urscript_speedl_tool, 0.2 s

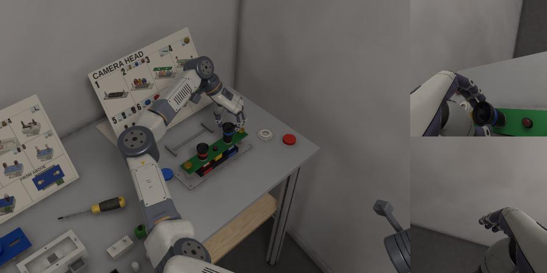R 438 823 398, 0 100 0, 95 0 30, 96, tips 15 -12 123, 21 106 124, 4 106 125, -13 107 122, -28 104 102. L 81 963 987, 1 100 0, -96 1 28, 34, tips 14 -20 124, 24 -70 125, 6 -68 126, -10 -43 56, -22 -42 51. Base. Camera 1097, 0 72 70, 100 0 0

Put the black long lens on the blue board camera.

speedl(in_tool([0.000, 0.000, 0.000, 0.00, 0.00, 0.00]), a=5) # right
rq_move(0) # right
set_thumb([0.000, 0.000, 0.000]) # right
set_index([0.000, 0.000, 0.000]) # right
set_middle([0.000, 0.000, 0.000]) # right
set_ring([0.000, 0.000, 0.000]) # right
set_little([0.000, 0.000, 0.000]) # right
speedl(in_tool([-0.002, 0.000, 0.000, -0.03, -0.01, -0.75]), a=5) # left
rq_move(147) # left
set_thumb([0.000, 0.020, 0.000]) # left
set_index([-0.002, -0.018, 0.000]) # left
set_middle([-0.001, -0.018, 0.001]) # left
set_ring([0.000, 0.000, 0.000]) # left
set_little([0.000, 0.000, 0.000]) # left
set_base([0.000, 0.000, 0.00])
